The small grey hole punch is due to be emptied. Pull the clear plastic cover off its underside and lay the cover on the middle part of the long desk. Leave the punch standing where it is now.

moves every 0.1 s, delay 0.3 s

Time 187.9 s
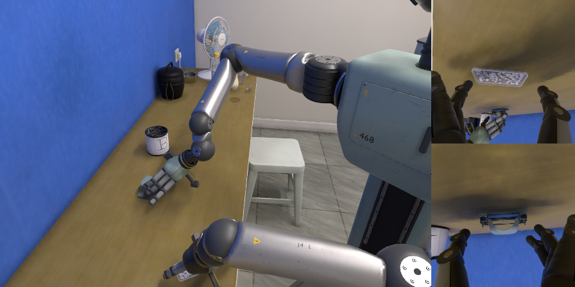C531 R454663464430569519474500403116t500430646i523604628m500564647r477549647e519574517 L489669383476585548411501455121t500572645i523397629m500433648r477397629e574600319

R506485499t500499500 L505469492
L504475494t500501500m500499500
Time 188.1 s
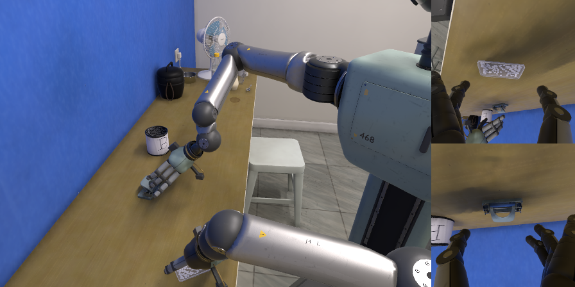C531 R458656463430569519474501403116t500430645i523604628m500564647r477549647e519573517 L490662381476585548411500455123t500572645i523397629m500431647r477397629e575597315

L503487498
L502495499
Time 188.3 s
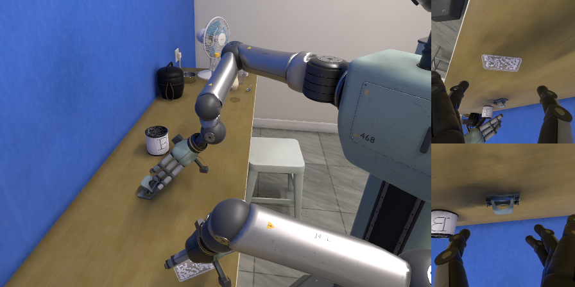C531 R460650463430569520473501404117t500429645i523604628m500564647r477549647e518573516 L491653378476585548411500455124t500572645i523397629m500430647r477397629e575594313

R502499500
hold
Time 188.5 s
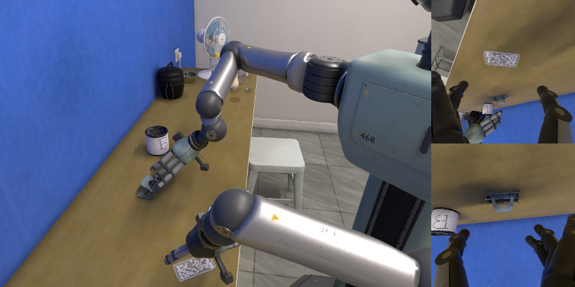C531 R460650463430569520473501404117t500429645i523604628m500564647r477549647e518573516 L492650377476585548411501455126t500572645i523397629m500429647r477397629e575592312

hold
hold
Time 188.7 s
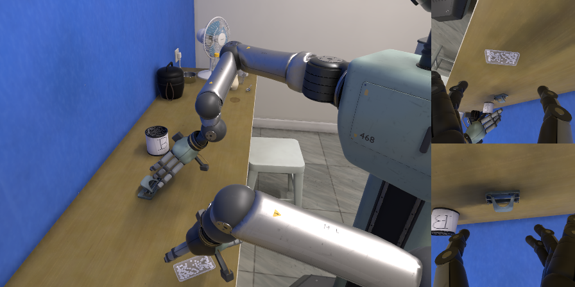C531 R460650463430569520473501404117t500429645i523604628m500564647r477549647e517573516 L492650377476585548411501455126t500573645i523397629m500429647r477397629e576592312

hold
hold
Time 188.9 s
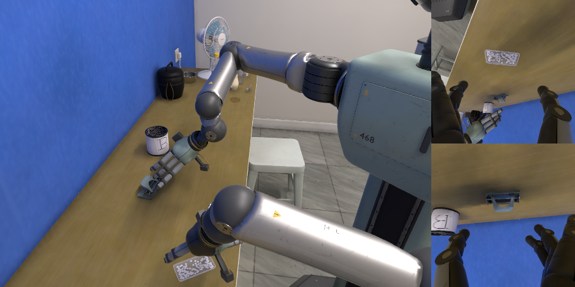C531 R460650463430569521473501404117t500429645i523604628m500564647r477549647e517573516 L492650377476585548411501455126t500573645i523397629m500429647r477397629e576592312

hold
hold
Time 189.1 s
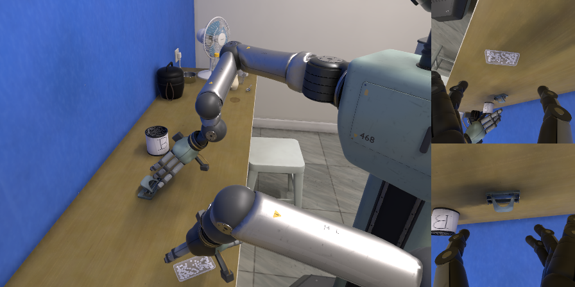C531 R460650463430569521473501404117t500429645i523604628m500564647r477549647e517573516 L492650377476585548411501455126t500573645i523397629m500429647r477397629e576592312

hold
hold
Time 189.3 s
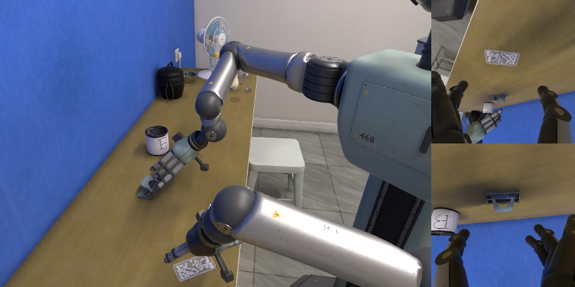C531 R460650463430569521473501404117t500429645i523604628m500564647r477549647e517573516 L492650377476585548411501455126t500573645i523397629m500429647r477397629e576592312

hold
hold
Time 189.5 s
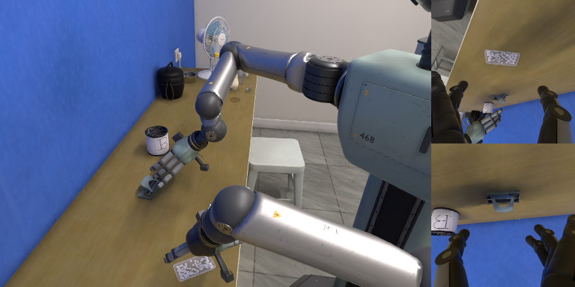C531 R460650463430569521473501404117t500429645i523604628m500564647r477549647e517573516 L492650377476585548411501455126t500573645i523397629m500429647r477397629e576592312

hold
hold
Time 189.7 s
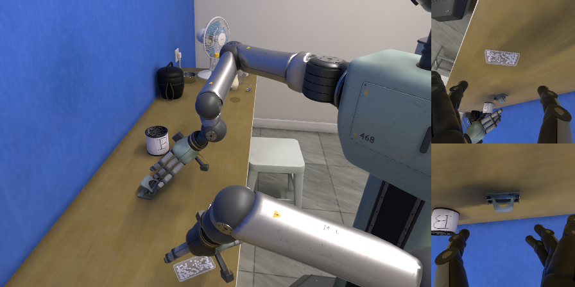C531 R460650463430569521473501404117t500429645i523604628m500564647r477549647e517573516 L492650377476585548411501455126t500573645i523397629m500429647r477397629e576592312

hold
hold
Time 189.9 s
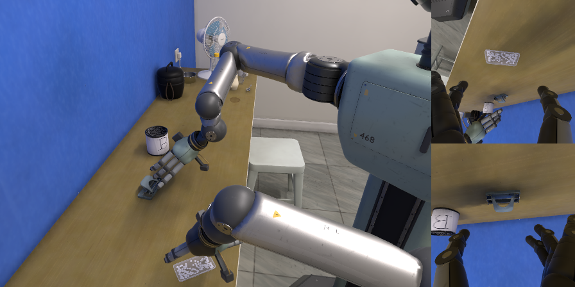C531 R460650463430569521473501404117t500429645i523604628m500564647r477549647e517573516 L492650377476585548411501455126t500573645i523397629m500429647r477397629e576592312

hold
hold
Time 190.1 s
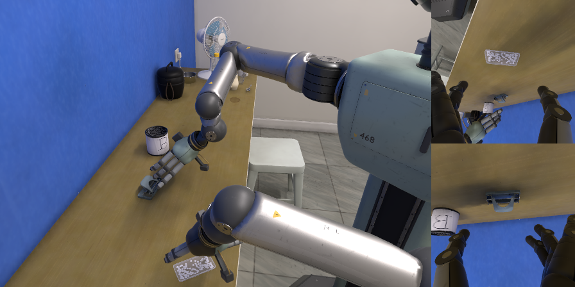C531 R460650463430569521473501404117t500429645i523604628m500564647r477549647e517573516 L492650377476585548411501455126t500573645i523397629m500429647r477397629e576592312

done
